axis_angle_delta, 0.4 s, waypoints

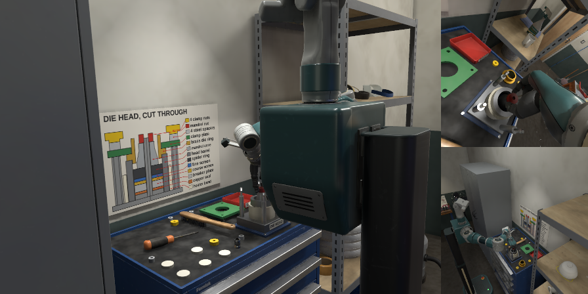R 464 -332 144, 0 0 -100, 11 -99 0, 12, tips 18 29 124, 15 66 126, 7 45 63, -10 43 56, -22 42 51. Base. Camera -296 634 496, 69 -70 -16, -72 -70 -4

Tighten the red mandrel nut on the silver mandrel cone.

position: -0.2 0.0 0.0; rotation: 0.00 0.00 1.00 47.7; gripper: 2.0; thumb: 0.0 -0.7 0.0; index: 0.0 0.6 -0.1; middle: 0.0 -0.1 0.5; ring: 0.0 -0.1 0.2; little: 0.0 0.0 0.3
base: 0.0 0.0 0.0
